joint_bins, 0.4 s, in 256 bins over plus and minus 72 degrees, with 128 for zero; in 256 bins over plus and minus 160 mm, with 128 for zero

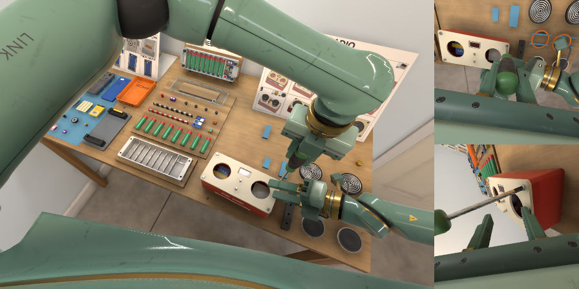R joints 52 60 -105 114 -144 -10 -78, 320 -109 104, 27 87 -42, -13 -40 -91, 49. L joints 104 -13 -109 85 126 -84 98, 351 -127 238, 1 1 -100, -35 -94 -1, 28. Torso joints 414. Base. Camera 108 12 636, 52 9 -85, 17 -98 0

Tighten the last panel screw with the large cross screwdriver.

128 128 128 128 128 128 128 117 116 131 140 127 121 111 53 45 128 128 128 128
